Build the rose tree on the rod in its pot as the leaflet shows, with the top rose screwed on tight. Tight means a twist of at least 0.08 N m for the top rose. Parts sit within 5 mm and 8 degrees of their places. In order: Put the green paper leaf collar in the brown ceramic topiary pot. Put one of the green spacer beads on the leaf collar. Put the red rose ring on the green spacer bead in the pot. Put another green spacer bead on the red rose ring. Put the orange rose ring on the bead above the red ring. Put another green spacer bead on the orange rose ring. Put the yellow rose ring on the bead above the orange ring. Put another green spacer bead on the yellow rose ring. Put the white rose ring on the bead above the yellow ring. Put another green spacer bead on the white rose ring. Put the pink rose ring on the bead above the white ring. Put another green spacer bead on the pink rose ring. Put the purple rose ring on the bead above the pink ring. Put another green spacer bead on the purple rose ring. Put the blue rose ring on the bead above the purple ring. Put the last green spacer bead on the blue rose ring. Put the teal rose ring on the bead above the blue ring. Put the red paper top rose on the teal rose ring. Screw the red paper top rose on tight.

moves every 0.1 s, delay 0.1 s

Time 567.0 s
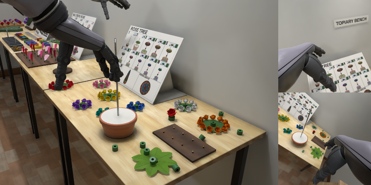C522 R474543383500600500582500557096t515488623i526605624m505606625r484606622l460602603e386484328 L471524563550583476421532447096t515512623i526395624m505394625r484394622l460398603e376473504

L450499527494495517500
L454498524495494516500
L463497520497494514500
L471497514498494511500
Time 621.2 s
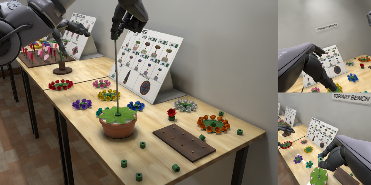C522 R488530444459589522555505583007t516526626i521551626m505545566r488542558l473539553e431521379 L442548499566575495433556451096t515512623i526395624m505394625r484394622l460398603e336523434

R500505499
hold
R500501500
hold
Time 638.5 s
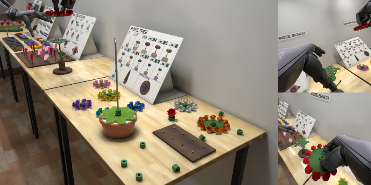C522 R417523544467593518556503583003t515534624i522559625m505545563r488543556l472541551e359521484 L373548597565575485426556462096t515512623i526395624m505394625r484394622l460398603e264525541

B500480500
B500471500
B500463500
B500456499
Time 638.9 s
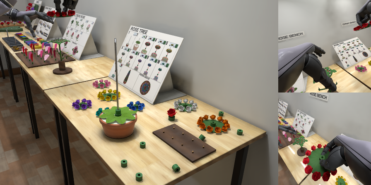C522 R423523534467593518556503583003t515534624i522559625m505545563r488543556l472541551e366521475 L380548587565575485426556462096t515512623i526395624m505394625r484394622l460398603e271525532

B500450499
B500444500
B499439500
B499435499
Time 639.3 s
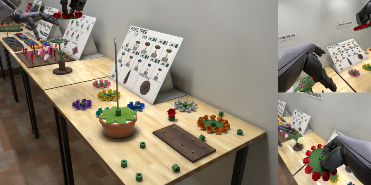C522 R437523514467593518556503583003t515534624i522559625m505545563r488543556l472541551e379521455 L393548567565575485426556462096t515512623i526395624m505394625r484394622l460398603e285525512

B500433499
B500432500
B500430500
B500430499
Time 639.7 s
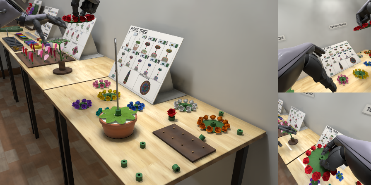C522 R452523492467593518556503583003t515534624i522559625m505545563r488543556l472541551e396521430 L408548546565575485426556462096t515512623i526395624m505394625r484394622l460398603e302525487

B500433499
B500436500
B500439500
B499443500
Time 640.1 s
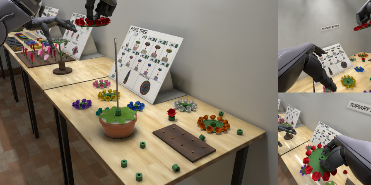C522 R471523465467593518556503583003t515534624i522559625m505545563r488543556l472541551e413521406 L427548518565575485426556463096t515512623i526395624m505394625r484394622l460398603e318525463

B499448499
B500456499
B500462500
L500500501 B500470500
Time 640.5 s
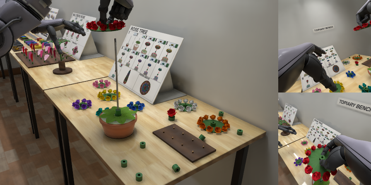C522 R481523449467593518556503583003t515534624i522559625m505545563r488543556l472541551e424521388 L438548502565575485426556463096t515512623i526395624m505394625r484394622l460398603e330524446

B500478500
B500486500
B500494500
hold
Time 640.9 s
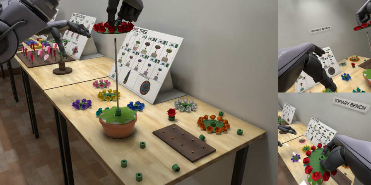C522 R486523441467593518556503583003t515534624i522559625m505545563r488543556l472541551e428521383 L443548495565575485426556463096t515512623i526395624m505394625r484394622l460398603e334524440

hold
R500503500
R501507500
R500508501
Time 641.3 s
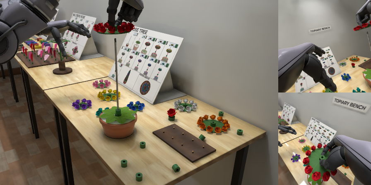C522 R486525442467593519556503583003t515534624i522559625m505545563r488543556l472541551e427521383 L443548495565575485426556463096t515512623i526395624m505394625r484394622l460398603e334524441

R499507501
R500505501
hold
hold
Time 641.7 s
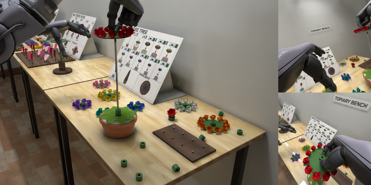C522 R486527442467593518556503583003t515534624i522559625m505545563r488543556l472541551e426522383 L443548495565575485426556463096t515512623i526395624m505394625r484394622l460398603e334524440

hold
hold
R501500501
R501502501
R500503500
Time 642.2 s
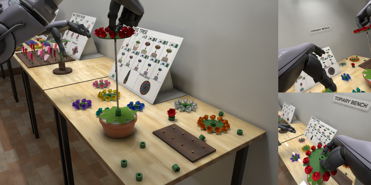C522 R487527443467593519556503583003t515534624i522559625m505545563r488543556l472541551e426522383 L443548495565575485426556463096t515512623i526395624m505394625r484394622l460398603e334524440

R500504499
R501504499
R501505500
R500506500
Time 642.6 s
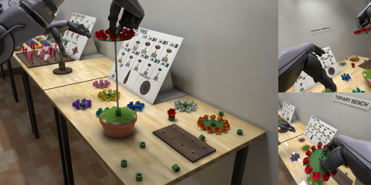C522 R487529442467593518556503583003t515534624i522559625m505545563r488543556l472541551e426522382 L443548495565575485426556463096t515512623i526395624m505394625r484394622l460398603e334524440

R500506500
R500505500
R500503500
hold
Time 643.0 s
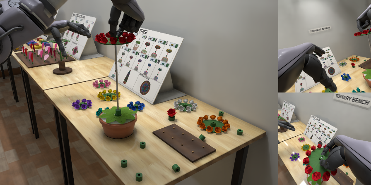C522 R487531442467593518556503583003t515534624i522559625m505545563r488543556l472541551e425522381 L443548495565575485426556463096t515512623i526395624m505394625r484394622l460398603e334524440

hold
R500507501
R500515501
R500526501
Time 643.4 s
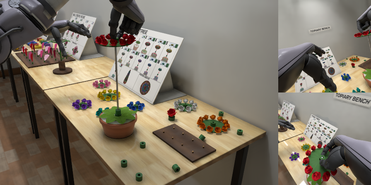C522 R487534443467593518556503583003t515534624i522559625m505545563r488543556l472541551e424523381 L443548495565575485426556463096t515512623i526395624m505394625r484394622l460398603e334525440

R501535501
R501538500
R501538499
R500538499
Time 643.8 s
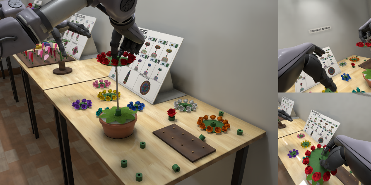C522 R487551443467593518556504583003t515533624i521559625m505545563r488543556l472541551e421524378 L443548495565575485426556463096t515512623i526395624m505394625r484394622l460398603e334524440

R498539499
R497538499
R497537499
R498538499
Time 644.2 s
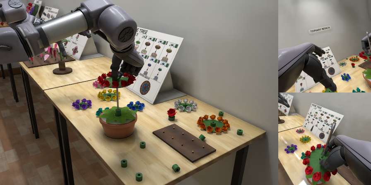C522 R486570442467593519556503583003t515534624i521559625m505545563r488543556l472541551e418525376 L443548495565575485426556463096t515512623i526395624m505394625r484394622l460398603e334524440

R498539500
R499536500
R499531499
R499523499
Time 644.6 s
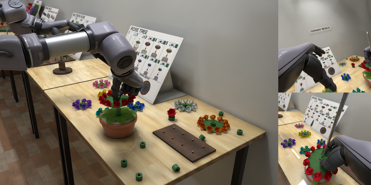C522 R486583442467593519556503583003t515534623i522559625m505545563r488543556l472541551e419524377 L443548495565575485426556463096t515512623i526395624m505394625r484394622l460398603e334524440

R499516500
R499508500
hold
hold
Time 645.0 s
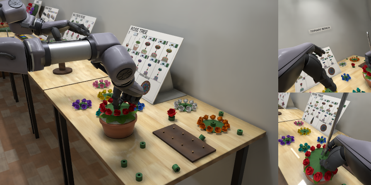C522 R486587442467593519556503583003t515534623i522559625m505545563r488543556l472541551e420524377 L443548495565575485426556463096t515512623i526395624m505394625r484394622l460398603e334524440

Rt501507498i499491497
Rt501502499i500497499
Rt500499500i500501500
hold
R499500500t500499500
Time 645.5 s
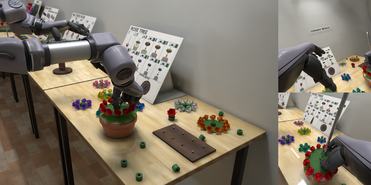C522 R486587442467593518556503583005t514533623i522561626m505545563r488543556l472541551e420524377 L443548495565575485426556463096t515512623i526395624m505394625r484394622l460398603e334525440

Rt500499500i500500499
Rt500497500i500502500
Rt501493501i501508500m500499503r500499503l500499502
Ri501508500m500499506r500499505l501498505
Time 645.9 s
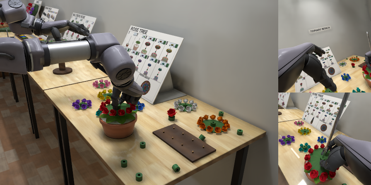C522 R486587442467593518556503583009t515530624i522564625m505545563r488543557l472540551e419524377 L443548495565575485426556463096t515512623i526395624m505394625r484394622l460398603e334525440

Rt500495501i500505500r500499505l501497506
Rt500497500m500500506r500499505l500498505
Rm500500506r500499505l500499504
Rr500499504
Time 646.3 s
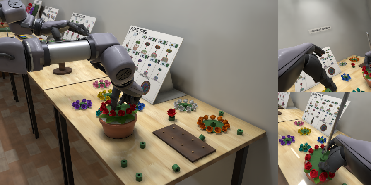C522 R486587442467593518556503583016t515525624i522569625m505544570r489541563l473537557e419524377 L443548495565575485426556463096t515512623i526395624m505394625r484394622l460398603e334524440

hold
Rm500500501
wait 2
R500488500
R503477499
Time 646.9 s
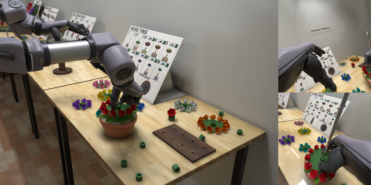C522 R486587442467593518556503583017t515525624i522569625m505544574r489541566l473537559e419524377 L443548495565575485426556463096t515512623i526395624m505394625r484394622l460398603e334525440

R514480494
R526489489
R533494484499502498500
R533496479498505496500
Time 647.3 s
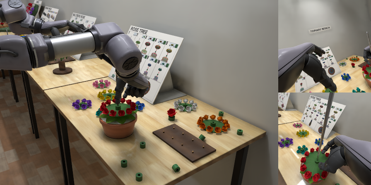C522 R496579438469593518557503582017t515525624i522569625m505544574r489541566l473537559e426523374 L443548495565575485426556463096t515512623i526395624m505394625r484394622l460398603e334525440

R530497473496508494500
R528498468495511492500
R528499467494513491500
R527500467494513490500
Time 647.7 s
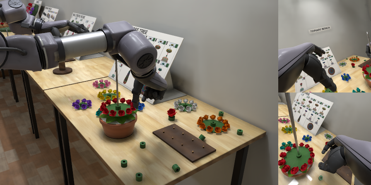C522 R510578425482597515570502572017t515525624i522569625m505544574r489541566l473537559e429523366 L443548495565575485426556463096t515512623i526395624m505394625r484394622l460398603e334525441

R526499467494513490500
R523501468494512491500
R518507473492512491500
R511513479490511491500
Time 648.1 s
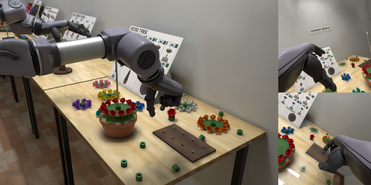C522 R520579412496599509580498559017t515525624i522569625m505544574r489541566l473537559e428523361 L443548495565575485426556463096t515512623i526395624m505394625r484394622l460398603e334525441

R505515484489510491500
R505515483489510491500
R506515485489510492500
R507515486488510492500
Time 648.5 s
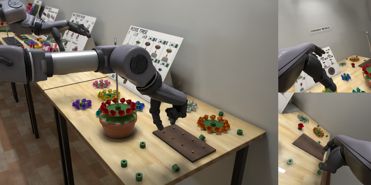C522 R524585403509599494588495547017t515525624i522569625m505544574r489541566l473537559e425524365 L443548495565575485426556463096t515512623i526395624m505394625r484394622l460398603e334524440

R506516487488510491500
R505517486489510491500
R505517486489510492500
R505516487489510492500
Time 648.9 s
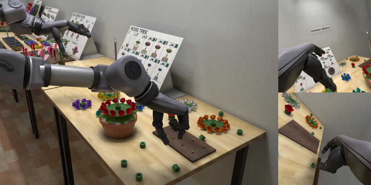C522 R527592396518595475594491534017t515525624i522569625m505544574r489541566l473537559e425524369 L443548495565575485426556463096t515512623i526395624m505394625r484394622l460398603e334524440

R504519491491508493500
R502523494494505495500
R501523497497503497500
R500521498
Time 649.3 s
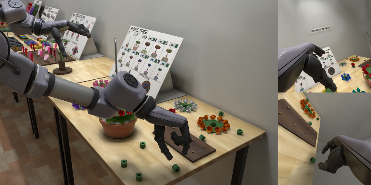C522 R529600392523590462596486525017t515525624i522569625m505544574r489541566l473537559e431522374 L443548495565575485426556463096t515512623i526395624m505394625r484394622l460398603e334524440

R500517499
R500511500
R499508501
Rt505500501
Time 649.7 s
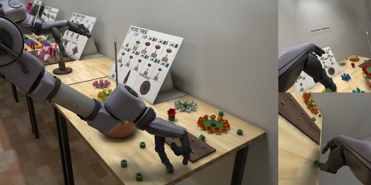C522 R529606391523589461596486524017t510524624i522569625m505544574r489541566l473537559e435520375 L443548495565575485426556463096t515512623i526395624m505394625r484394622l460398603e334524440

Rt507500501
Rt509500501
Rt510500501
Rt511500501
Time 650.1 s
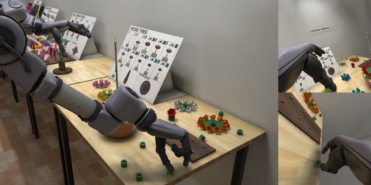C522 R529606391523589461596486525017t509524624i522569625m505544574r489541566l473537559e436520376 L443548495565575485426556463096t515512623i526395624m505394625r484394622l460398603e334524440

R496502502t512500501
R496501502t513500501
R496500502t513500501
R496499502t512501501
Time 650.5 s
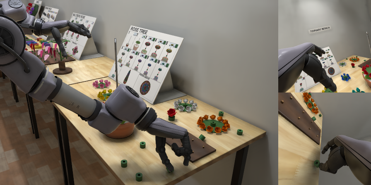C522 R529605391523589461596486525018t515523624i522569625m505544574r489541566l473537559e435520375 L443548495565575485426556463096t515512623i526395624m505394625r484394622l460398603e334524440

R496499502
R497498501
R498496500
R498494500
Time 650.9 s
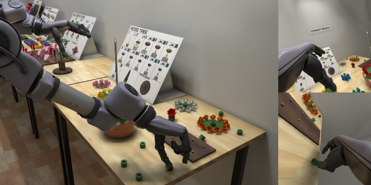C522 R529603392523589461596486524016t524525625i522569625m505544574r489541566l473537559e433521374 L443548495565575485426556463096t515512623i526395624m505394625r484394622l460398603e334525440

R499494500t498499500
Rt493499499
Rt492500499
hold
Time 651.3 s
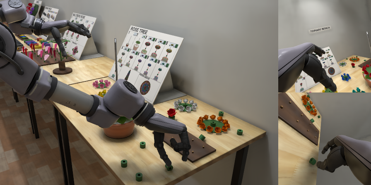C522 R528602392523589461596486524017t517524624i522569625m505544574r489541566l473537559e431522374 L443548495565575485426556463096t515512623i526395624m505394625r484394622l460398603e334525440

Rt497500500
hold
hold
R501500499
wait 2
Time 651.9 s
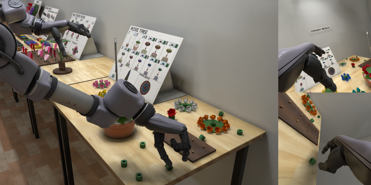C522 R529602391523589461596486524017t515524624i522569625m505544574r489541566l473537559e431522374 L443548495565575485426556463096t515512623i526395624m505394625r484394622l460398603e334524440

hold
R495500503502505501500
R491500505504509501500
R490501505504510501500
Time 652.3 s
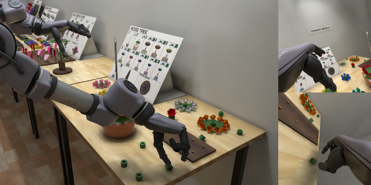C522 R527602392520591463597486517017t515524624i522569625m505544574r489541566l473537559e430522375 L443548495565575485426556463096t515512623i526395624m505394625r484394622l460398603e334524440

R491502504503508502500
R496502502502504501500
R499503500
R500504500
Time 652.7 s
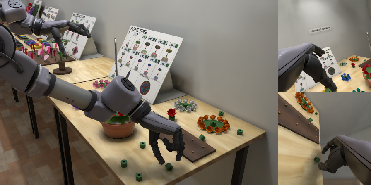C522 R524604393516592465599487509017t515524624i522569625m505544574r489541566l473537559e430522376 L443548495565575485426556463096t515512623i526395624m505394625r484394622l460398603e334524440

R500506500
R500506500
R500506500
R500506500
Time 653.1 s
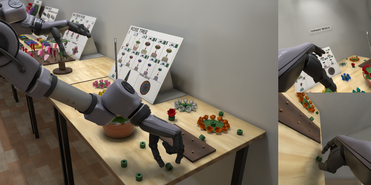C522 R524606393516592464599487509017t515524624i522569625m505544574r489541566l473537559e431521377 L443548495565575485426556463096t515512623i526395624m505394625r484394622l460398603e334524440

R500506499
hold
hold
hold
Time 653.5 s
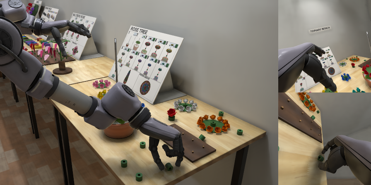C522 R524607393516592465599487509017t515524624i522569625m505544574r489541566l473537559e433521378 L443548495565575485426556463096t515512623i526395624m505394625r484394622l460398603e334524440

hold
R500501500
R500502501
hold
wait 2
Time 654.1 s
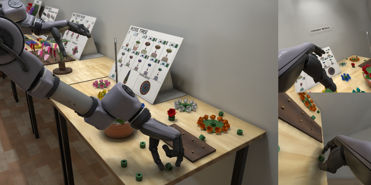C522 R524608393515592464599487509017t514525624i522569625m505544574r489541566l473537559e433520378 L443548495565575485426556463096t515512623i526395624m505394625r484394622l460398603e334524440

hold
hold
R499501500
Rt501500500
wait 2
Rt501503500i500497500
Rt501504500i500496500
Ri500496500
Rt501504500i500496500
Rt501504500i500496500
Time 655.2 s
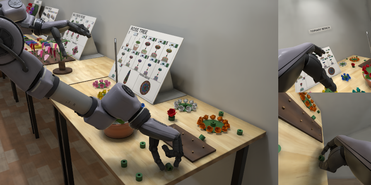C522 R524608394515592465599487509012t514528624i522564625m505544574r489541566l473537559e433520378 L443548495565575485426556463096t515512623i526395624m505394625r484394622l460398603e334524440

Rt501504500i500496500
Rt501504500i500495500
Rt501504500i500495500
Rt500504500i499495500
